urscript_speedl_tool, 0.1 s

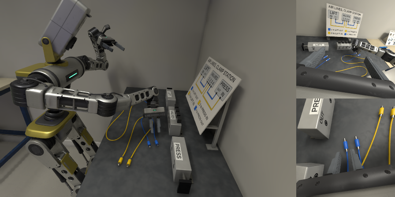R 64 526 660, 13 80 -58, -97 0 -22, 27. L -189 181 1030, 81 38 -45, -45 -8 -89, 110. Base. Camera 581, 2 45 89, 100 -5 0

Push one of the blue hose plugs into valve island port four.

speedl(in_tool([0.024, 0.008, 0.135, 0.00, 0.00, 0.00]), a=5) # right
rq_move(193) # right
speedl(in_tool([0.000, 0.000, 0.000, 0.00, 0.00, 0.00]), a=5) # left
rq_move(0) # left
set_base([0.000, 0.000, 0.00])
